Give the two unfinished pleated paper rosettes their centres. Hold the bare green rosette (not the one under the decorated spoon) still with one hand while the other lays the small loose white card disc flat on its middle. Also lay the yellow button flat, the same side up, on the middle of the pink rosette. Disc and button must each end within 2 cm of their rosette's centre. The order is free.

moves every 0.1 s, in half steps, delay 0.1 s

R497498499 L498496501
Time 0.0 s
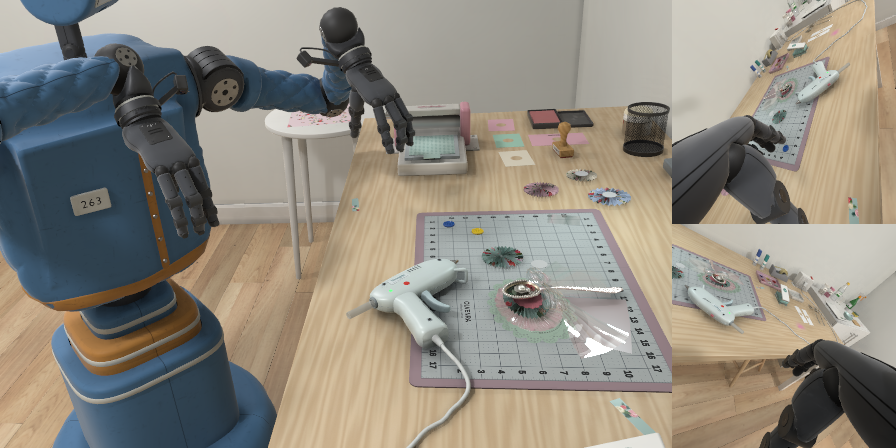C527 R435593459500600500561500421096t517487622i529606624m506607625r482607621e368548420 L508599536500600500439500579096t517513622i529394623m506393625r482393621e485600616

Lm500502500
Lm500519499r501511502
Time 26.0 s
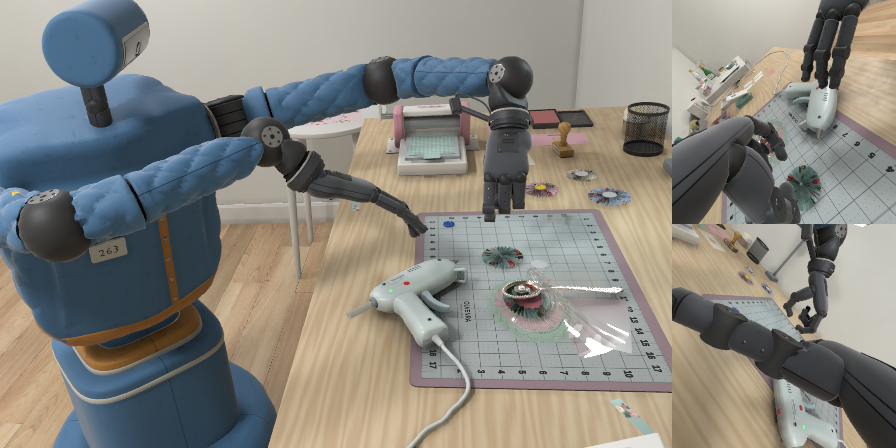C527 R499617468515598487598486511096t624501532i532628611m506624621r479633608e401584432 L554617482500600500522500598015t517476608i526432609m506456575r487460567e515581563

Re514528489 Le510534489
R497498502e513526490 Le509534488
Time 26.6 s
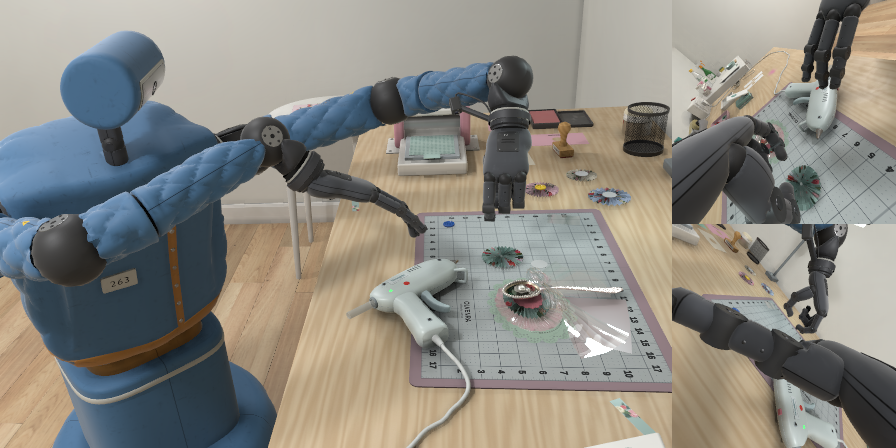C527 R499617468515598487598486511096t624501532i532628611m506624621r479633608e404590429 L554616482500600500522500598015t517476608i526432609m506456575r487460567e518591562

Re509520495 Le506522487
Re508516498 L497496502e506518487
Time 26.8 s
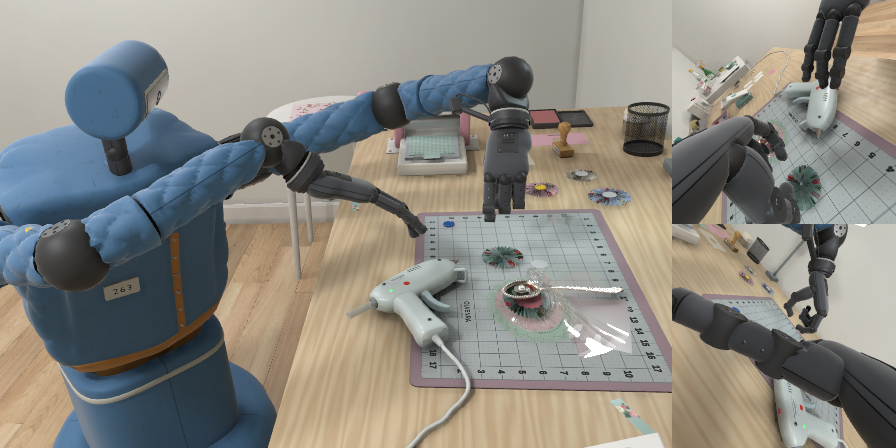C527 R499617468515598487598486511096t624501532i532628611m506624621r479633608e405592428 L554617481500600500522500598015t517476608i526432609m506456575r487460567e518593562

R497498502e508514498 L497498502e504514488
Re505514497 Le504512488
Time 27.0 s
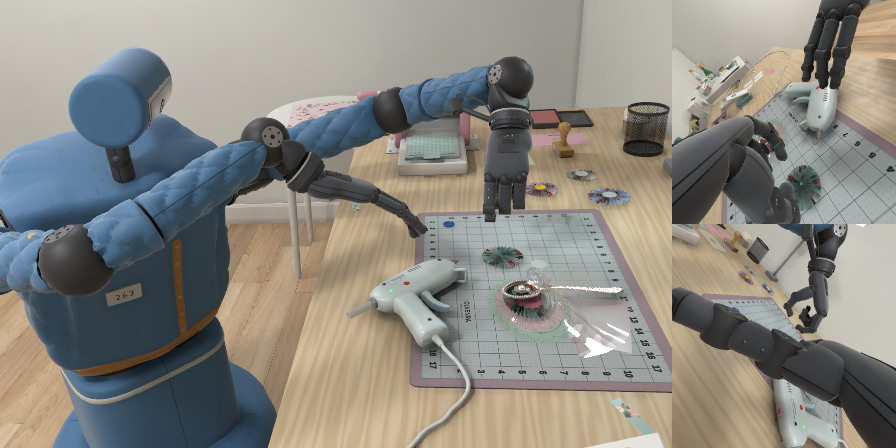C527 R499617468515598487598486511096t624501532i532628611m506624621r479633608e406593428 L554617482500600500522500598015t517476608i526432609m506456575r487460567e519595562

hold
R497496499e504508500 Le503506489
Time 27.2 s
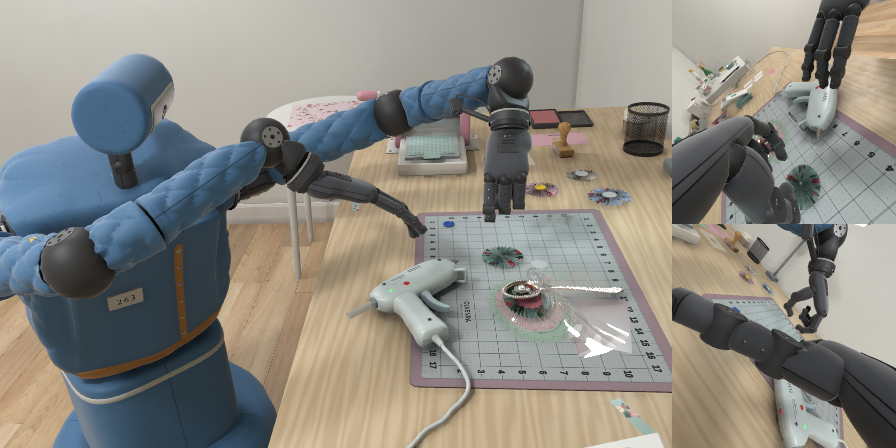C527 R499617468515598487598486511096t624501532i532628611m506624621r479633608e406594428 L554617481500600500522500598015t517476608i526432609m506456575r487460567e519595561

hold
hold
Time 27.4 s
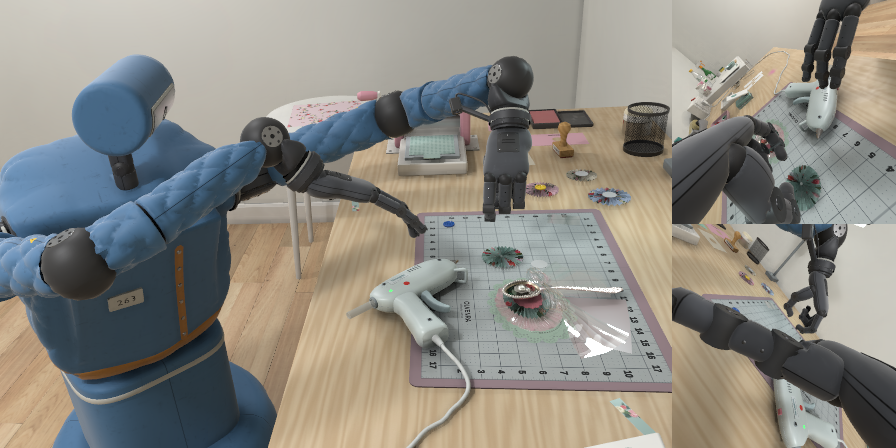C527 R499617468515598487598486512096t624501532i532628611m506624621r479633608e406594427 L554617482500600500522500598015t517476608i526432609m506456575r487460567e519596561

hold
R497498502
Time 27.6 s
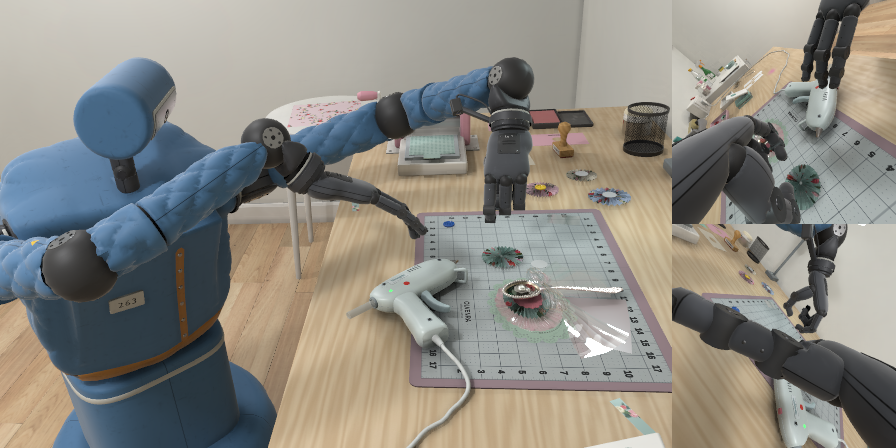C527 R499617467515598487598486511096t624501532i532628611m506624621r479633608e406594428 L554617482500600500522500598015t517476608i526432609m506456575r487460567e519596561

hold
hold
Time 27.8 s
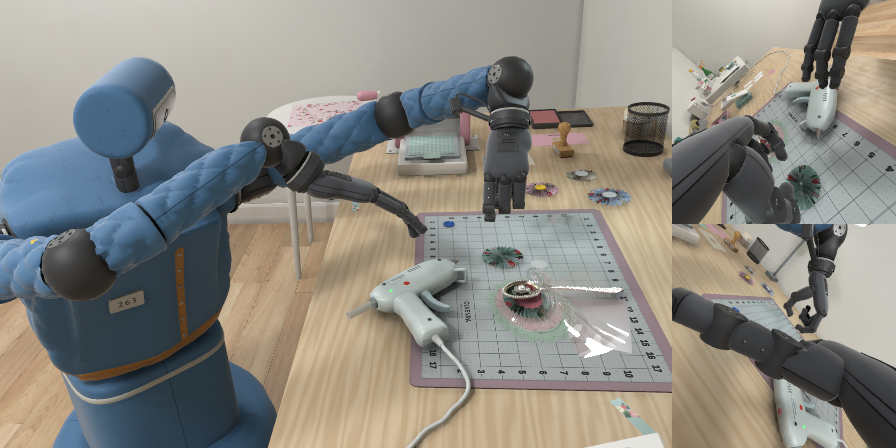C527 R499617468515598487598486511096t624501532i532628611m506624621r479633608e406594428 L554617482500600500522500598015t517476608i526432609m506456575r487460567e519596561

R507504500502498496500e503506501 L504504495
R521510504502494492500e501502502 L516512488
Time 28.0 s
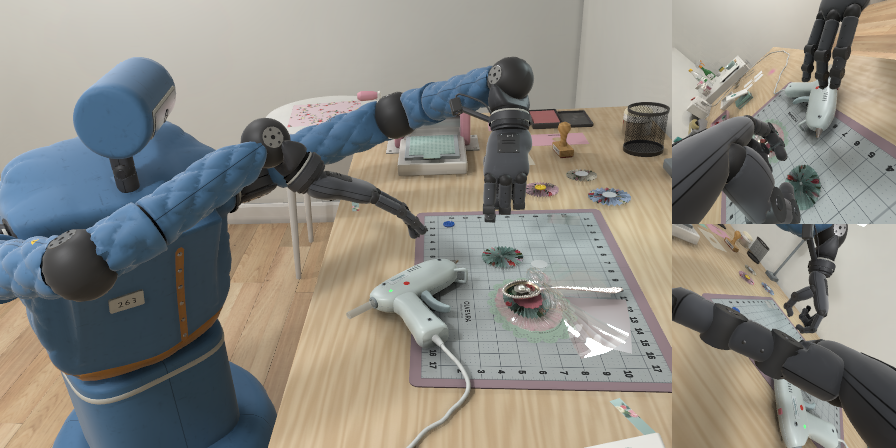C527 R500617468516598487598486512096t624501532i532628611m506624621r479633608e406594428 L554617481500600500522500598015t517476608i526432609m506456575r487460567e519596561

R538520505503488486500e505504504 L531524479
R554528507503484482500e511510510 L543534471
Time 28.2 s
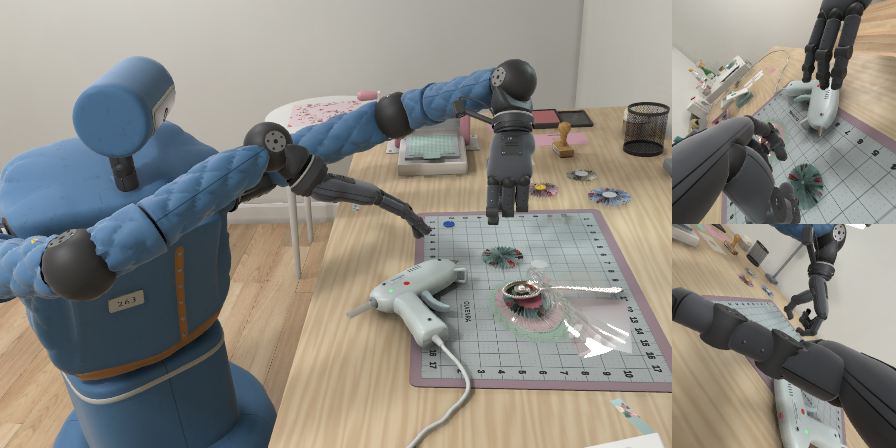C527 R503619468520597489597482514096t624501532i532628611m506624621r479633608e406594428 L557619480500600500522500598015t517476608i526432609m506456575r487460567e520596557

R567536511505482478500e515516517 L547538469
R576542513507480473500e522528521 L545534470
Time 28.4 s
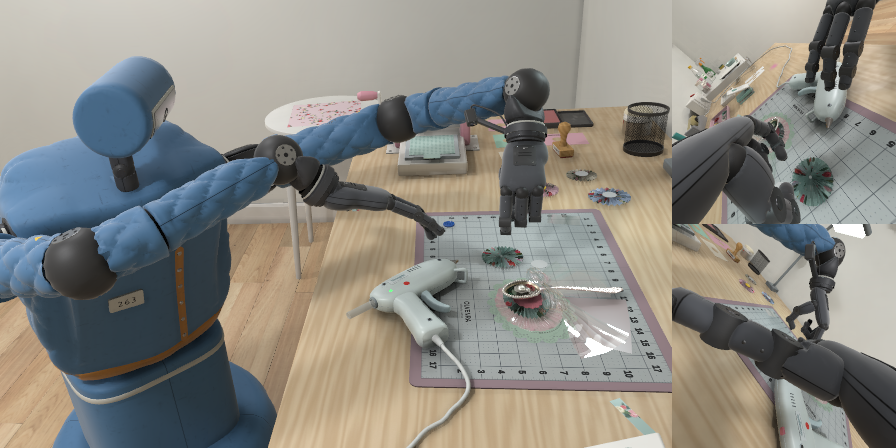C527 R510623469527596492595475520096t624501532i532628611m506624621r479633608e408595430 L562624476500600500522500598015t517476608i526432609m506456575r487460567e520597550

R574540511507480473500e526550524 L537526475
R566538509507480473500 L525520483
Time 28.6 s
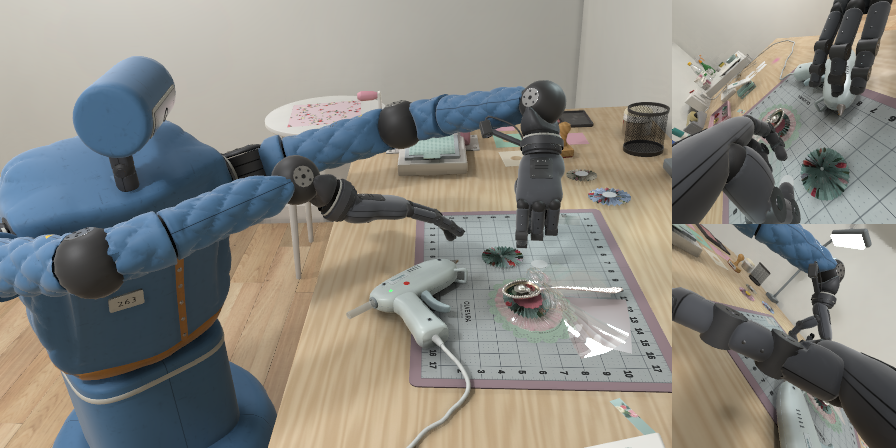C527 R519628470537593497590466527096t624501532i532628611m506624621r479633608e411599432 L567628473500600500522500598015t517476608i526432609m506456575r487460567e520597543

R550540509504486479500 L512508493
R536544509 L502500499
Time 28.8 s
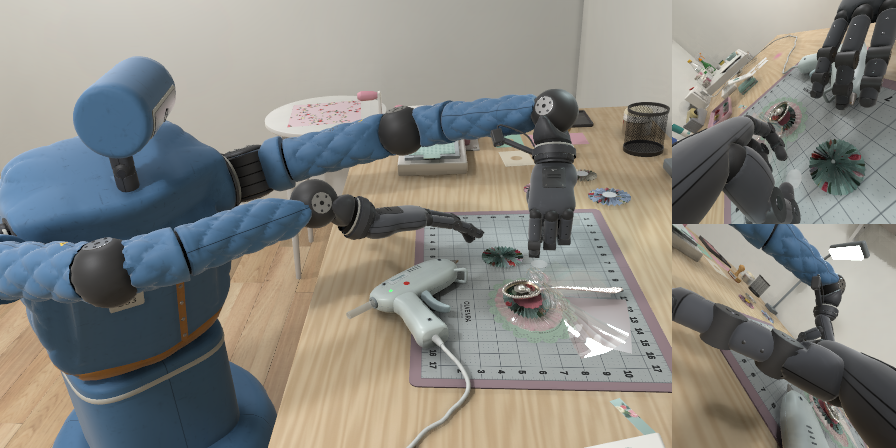C527 R527632471545589502585457532096t624501532i532628611m506624621r479633608e413605435 L570630471500600500522500598015t517476608i526432609m506456575r487460567e520598540

R520538506
R507528503
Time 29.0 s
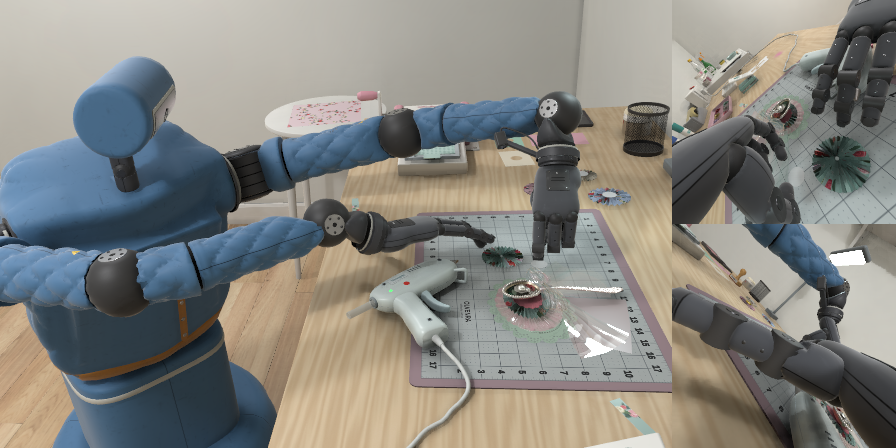C527 R531637472547588502583455533096t624501532i532628611m506624621r479633608e415609438 L570630471500600500522500598015t517476608i526432609m506456575r487460567e520598539

R498520501
R496514500
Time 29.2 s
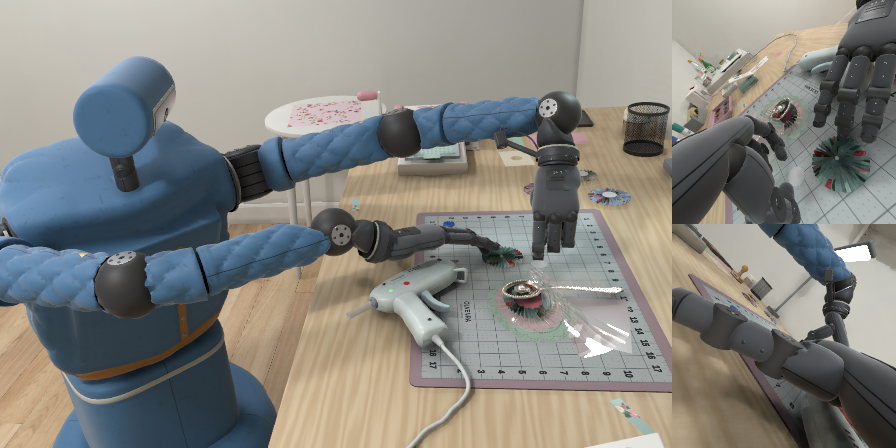C527 R531640472547588502583455533096t624501532i532628611m506624621r479633608e415610438 L570630471500600500522500598015t517476608i526432609m506456575r487460567e520598539

R494508501
Rm500499501
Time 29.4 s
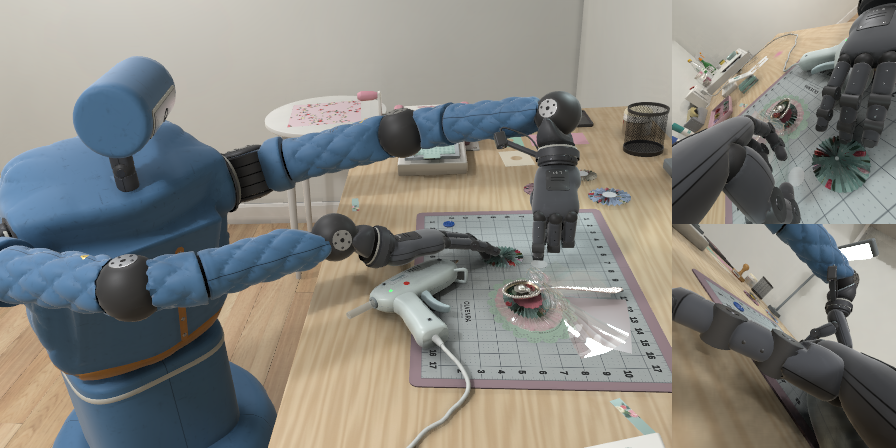C527 R531642472547588502583455533096t624501532i532628611m506625620r479633608e415611438 L570630471500600500522500598015t517476608i526432609m506456575r487460567e520598540

Rm500497502 L496498500
Rm500495503
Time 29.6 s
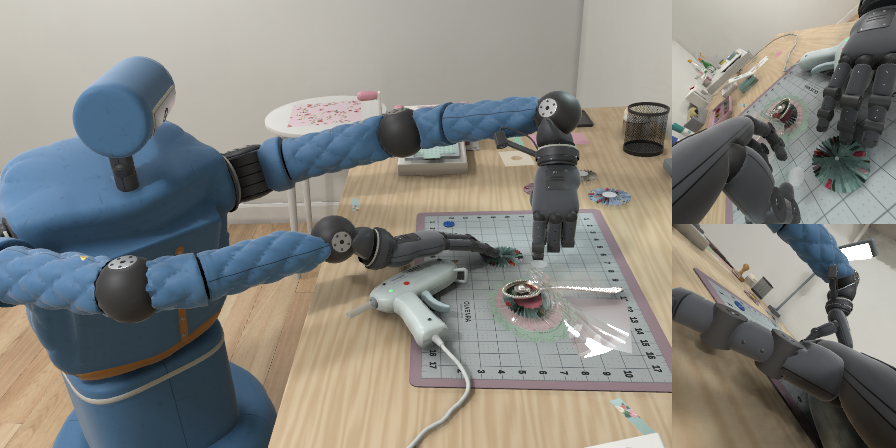C527 R531642472547588502583455532096t624501532i532628611m506626620r479633608e415611438 L570630471500600500522500598015t517476608i526432609m506456575r487460567e520598539

Rm500493504
Rm500492504 L496504500
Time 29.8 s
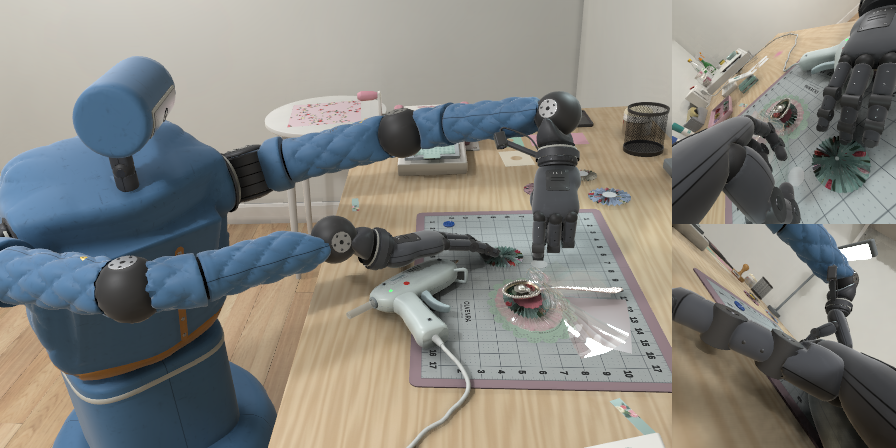C527 R531642472548588502583454532096t624501532i532628611m506625621r479633608e415611438 L570630471500600500522500598015t517476608i526432609m506456575r487460567e520598539

Rm500491503 L495516499
Rm500492502 L495526499
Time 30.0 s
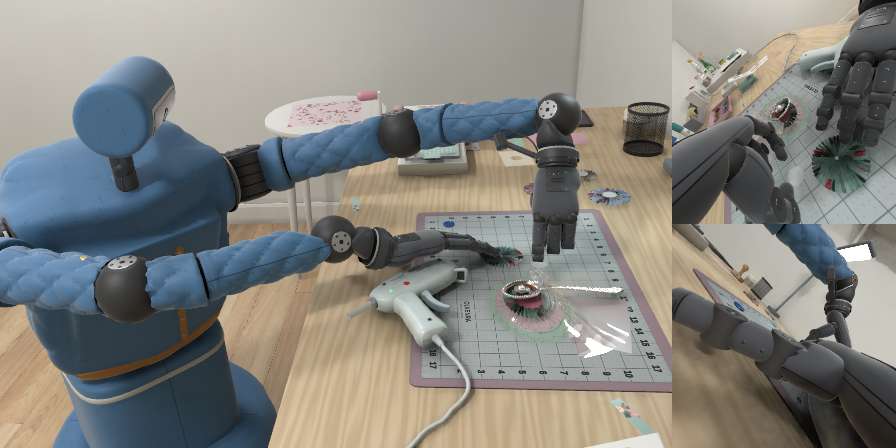C527 R531641472548588502583454532096t624501532i532628611m506624621r479633608e415611438 L570632471500600500522500598015t517476608i526432609m506456575r487460567e520599540

Rm500494502 L495528499
Rm500494502 L495522499
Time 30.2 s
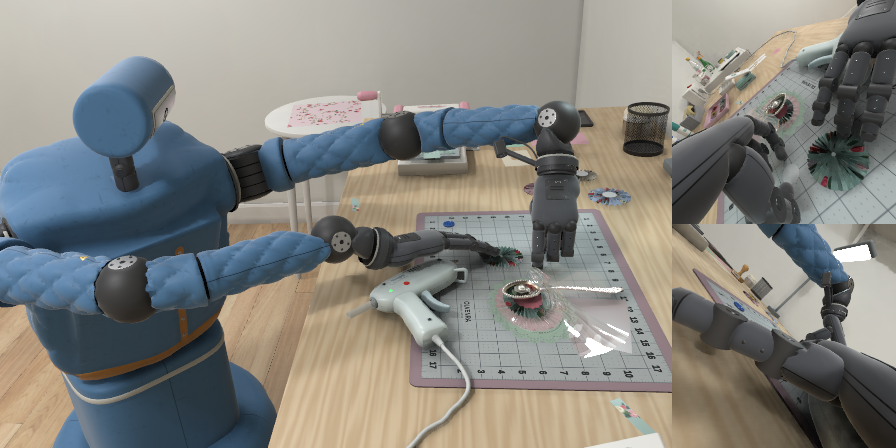C527 R531641472548588502583454532096t624501532i532628611m506623621r479633608e415611438 L570635471500600500522500598015t517476608i526432609m506456575r487460567e521601541

Rm500494502 L496514500
R496502500m500495502 L497512502
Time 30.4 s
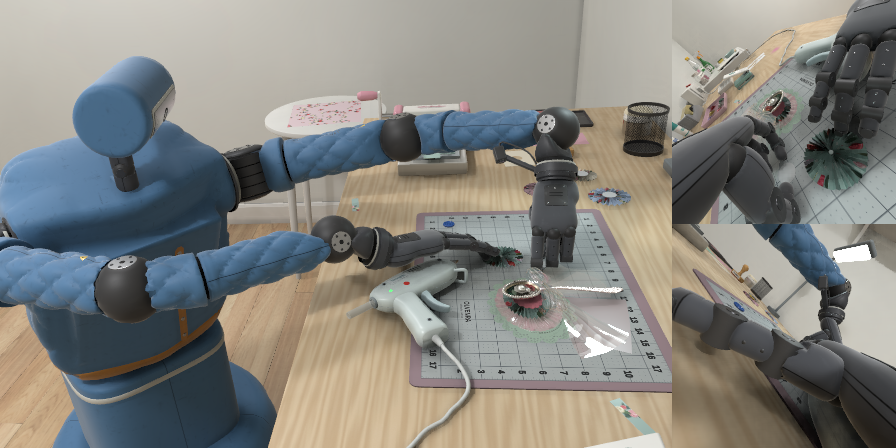C527 R531641472548588502583454533096t624501532i532628611m506623621r479633608e415611438 L570636471500600499522501598015t517475607i526432608m506456575r487460567e521601542

hold
Rm500497502 L497510502
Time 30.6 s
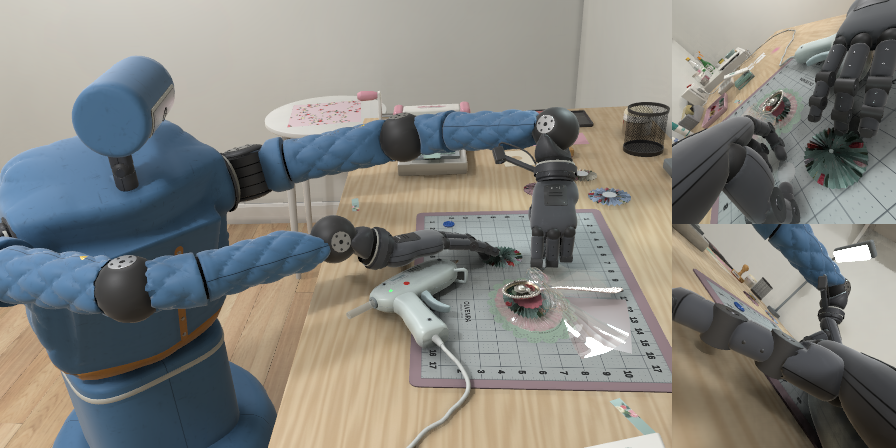C527 R531641472548588502583454533096t624501532i532628611m506623621r479633608e415611438 L570636471500600499522501598015t517475607i526432608m506456575r487460567e521601542

L497508502503500501500i500500501
Rm500497502
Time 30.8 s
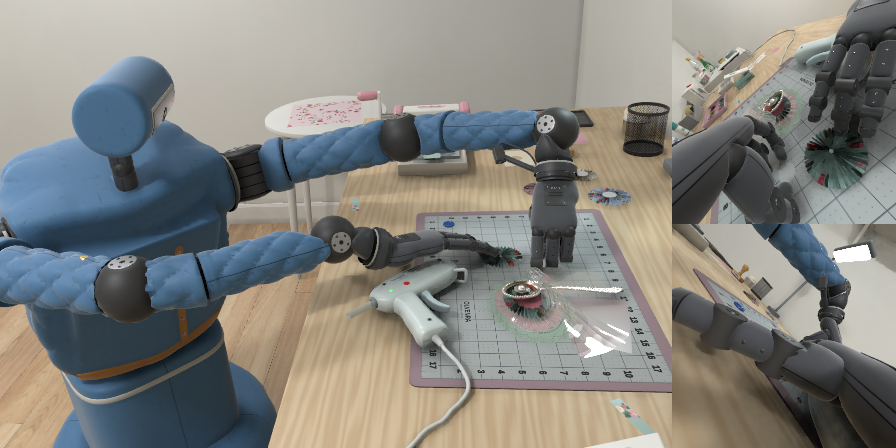C527 R531642472548588502583454533096t624501532i532628611m506624621r479633608e415611438 L570636471500600500522500598015t517475607i526432608m506456575r487460567e521601541

L497506502
Lt500501502i500500502
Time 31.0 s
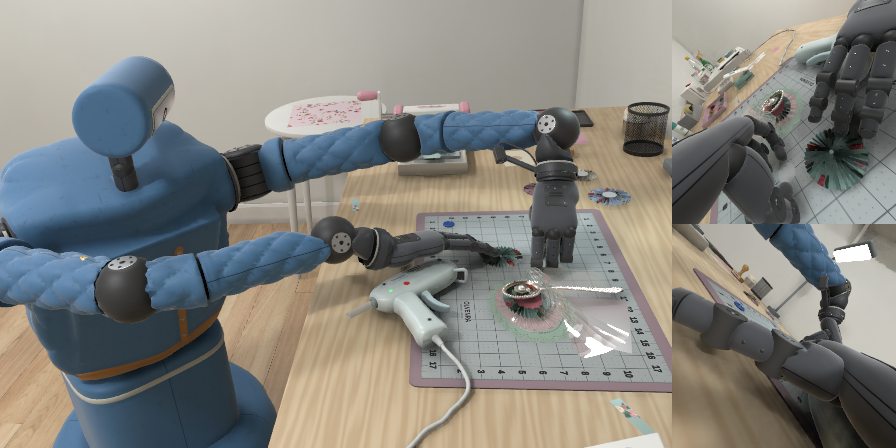C527 R531642472548588502583454533096t624501532i532628611m506624621r479633608e415611438 L570636470500600500522500598015t517476607i526433609m506456575r487460567e521601541

Rm500495502
Rm500494502 L497506502
Rm500493502
Lt501499501i500501501
Rm500493503 L497506502t500495500i499505500
R496500500 L497504502
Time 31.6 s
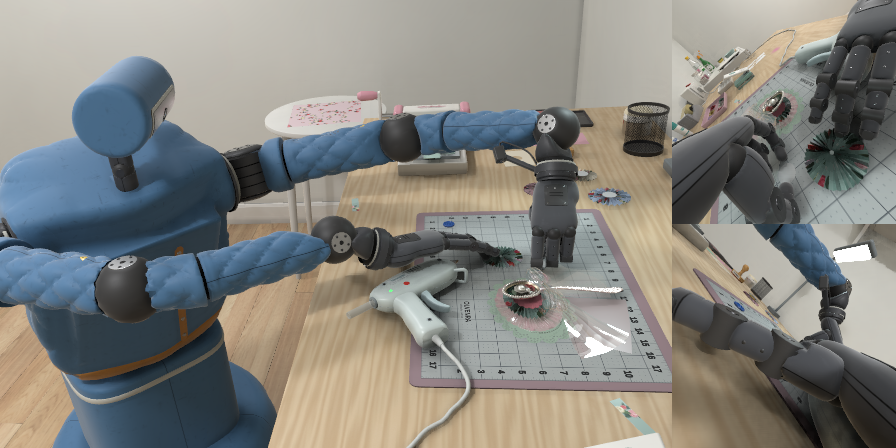C527 R531642472548588502583454533096t624501532i532628611m506623621r479633608e415611438 L570636470500600500522500598013t517475608i526434609m506456575r487460567e521601541

Rm500494503 Li499505500
Rm500494503 Li499505500
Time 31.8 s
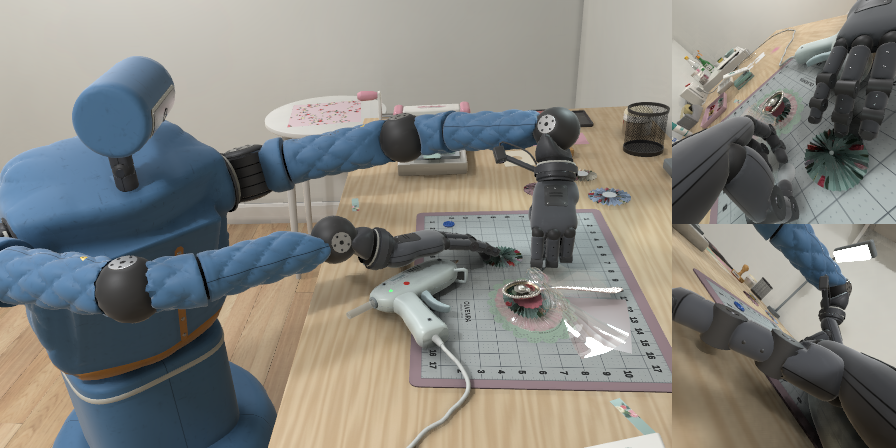C527 R531641472548588502583454533096t624501532i532628611m506623621r479633608e415611438 L570636470500600500522500598009t517472607i525437609m506456575r487460567e521601541

Rm500495503 Lt500501500i500501500m500500499r500500499
Lm500500498r500500498
Rm500495503 Lm500500497r500500497
Rm500495502 Lt501499500i500502500
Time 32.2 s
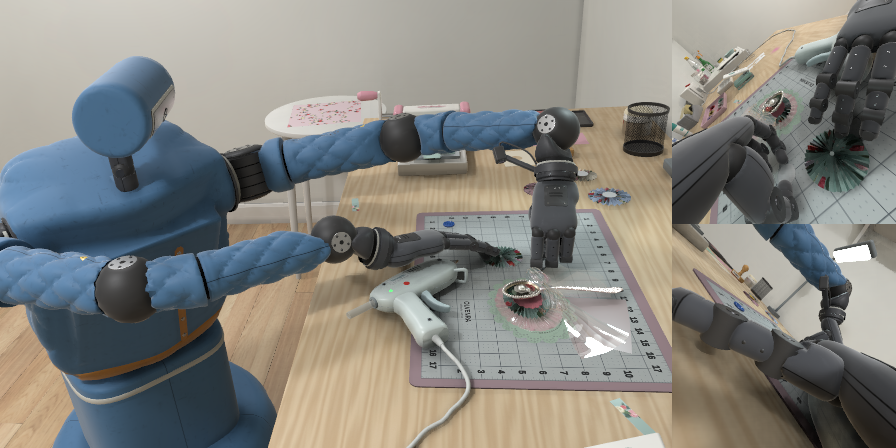C527 R531641472548588502583454533096t624501532i532628611m506624622r479633608e415611438 L570636470500600500522500598010t517473607i525437608m506456572r487460564e521601541

hold
Rm500496501
Rm500496500
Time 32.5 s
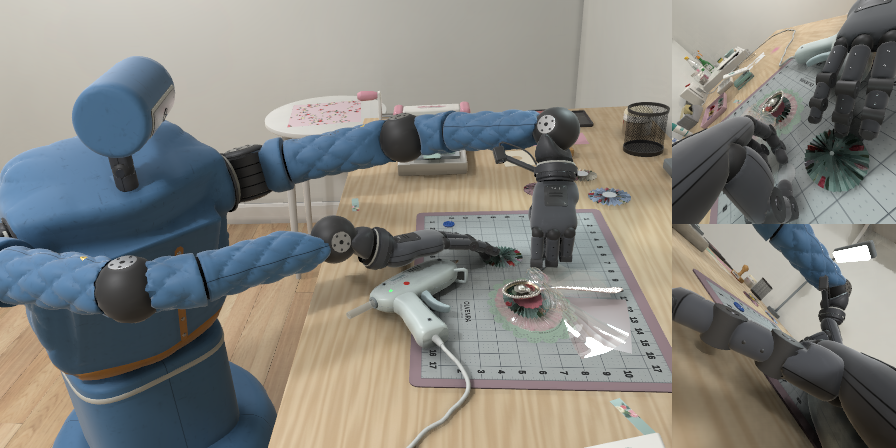C527 R531641472548588502583454533096t624501532i532628611m506623621r479633608e415611438 L570636470500600500522500598009t517472607i525437609m506456572r487460564e521601541

Rm500497500
L496498500500500500500
L497498502
